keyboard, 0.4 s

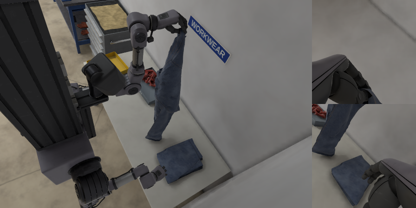R 202 1309 350, 4 100 3, 72 -5 69, 83, tips 15 -2 124, 25 96 126, 5 96 125, -15 95 122, -38 95 107. L 208 510 774, 79 58 20, -56 82 -14, 0, tips 12 -40 124, 21 -49 125, 5 -51 126, -11 -47 122, -28 -48 109. Base. Camera 2415, 13 81 57, 99 -16 0

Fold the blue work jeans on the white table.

B 40 -19 0.0
